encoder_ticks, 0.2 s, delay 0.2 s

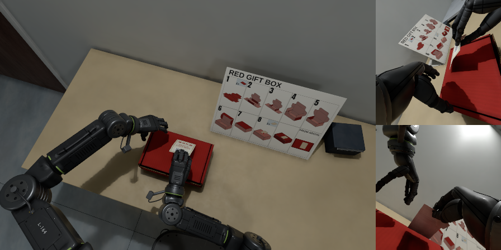R joints 25 -2 -75 100 112 80 -100, 465 128 165, 85 7 -52, 52 -8 85, 0, tips 13 35 104, 18 43 105, 4 44 105, -10 44 101, -23 40 92. L joints 68 65 -75 101 98 -48 -28, 524 233 144, 4 -8 -100, -56 82 -8, 72, tips 12 3 105, 18 -81 106, 4 -82 105, -11 -82 102, -23 -82 89. Torso joints 708. Base. Camera 220 43 1027, 38 8 -92, 21 -98 0
2337,2026,1194,3184,3326,2955,912,0,13,35,104,18,43,105,4,44,105,-10,44,101,-23,40,92,2819,2785,1194,3198,3168,1498,1734,72,12,3,105,18,-81,106,4,-82,105,-11,-82,102,-23,-82,89,708,0,0,2048

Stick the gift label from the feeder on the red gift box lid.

2330,2028,1190,3165,3316,2949,935,0,16,45,100,17,37,102,4,41,103,-10,43,101,-23,40,92,2820,2785,1194,3199,3167,1498,1735,72,13,3,105,18,-81,106,4,-82,105,-11,-82,102,-23,-81,89,708,0,0,2048
